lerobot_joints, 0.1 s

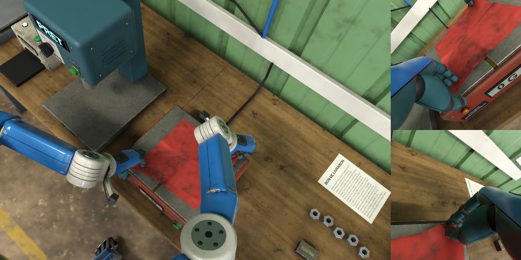R joints 75 17 -92 43 -127 66 -82, 732 -97 16, 0 0 -100, 77 -64 0, 1, tips 15 37 124, 21 52 126, 5 54 125. L joints 35 46 -63 122 18 -83 77, 463 102 18, -5 0 -100, -100 0 5, 41, tips 16 -39 124, 21 -95 125, 4 -96 125. Torso joints 800. Base. Camera 305 -215 937, 39 26 -89, 65 -76 6
{"right_j1.pos": 75.2, "right_j2.pos": 16.5, "right_j3.pos": -91.6, "right_j4.pos": 43.3, "right_j5.pos": -126.5, "right_j6.pos": 66.3, "right_j7.pos": -82.2, "right_grip.pos": 1, "right_thumb_x.pos": 14.8, "right_thumb_y.pos": 37.2, "right_thumb_z.pos": 124.4, "right_index_x.pos": 21.4, "right_index_y.pos": 52.0, "right_index_z.pos": 126.2, "right_middle_x.pos": 5.0, "right_middle_y.pos": 53.7, "right_middle_z.pos": 125.2, "left_j1.pos": 34.7, "left_j2.pos": 46.1, "left_j3.pos": -62.6, "left_j4.pos": 122.0, "left_j5.pos": 17.9, "left_j6.pos": -82.7, "left_j7.pos": 76.7, "left_grip.pos": 43, "left_thumb_x.pos": 15.7, "left_thumb_y.pos": -39.4, "left_thumb_z.pos": 124.2, "left_index_x.pos": 20.7, "left_index_y.pos": -94.8, "left_index_z.pos": 125.4, "left_middle_x.pos": 4.4, "left_middle_y.pos": -95.7, "left_middle_z.pos": 124.9, "t1.pos": 800.1, "forward.pos": 0.0, "left.pos": 0.0, "turn_left.pos": 0.0}

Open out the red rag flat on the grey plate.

{"right_j1.pos": 75.2, "right_j2.pos": 16.3, "right_j3.pos": -91.6, "right_j4.pos": 42.9, "right_j5.pos": -126.5, "right_j6.pos": 66.2, "right_j7.pos": -82.4, "right_grip.pos": 2, "right_thumb_x.pos": 15.1, "right_thumb_y.pos": 38.0, "right_thumb_z.pos": 124.2, "right_index_x.pos": 21.0, "right_index_y.pos": 53.3, "right_index_z.pos": 127.0, "right_middle_x.pos": 4.8, "right_middle_y.pos": 56.3, "right_middle_z.pos": 125.2, "left_j1.pos": 34.6, "left_j2.pos": 46.1, "left_j3.pos": -62.6, "left_j4.pos": 121.6, "left_j5.pos": 18.6, "left_j6.pos": -82.5, "left_j7.pos": 76.6, "left_grip.pos": 42, "left_thumb_x.pos": 15.7, "left_thumb_y.pos": -39.4, "left_thumb_z.pos": 124.2, "left_index_x.pos": 20.7, "left_index_y.pos": -94.8, "left_index_z.pos": 125.4, "left_middle_x.pos": 4.1, "left_middle_y.pos": -95.2, "left_middle_z.pos": 125.1, "t1.pos": 800.0, "forward.pos": 0.0, "left.pos": 0.0, "turn_left.pos": 0.0}
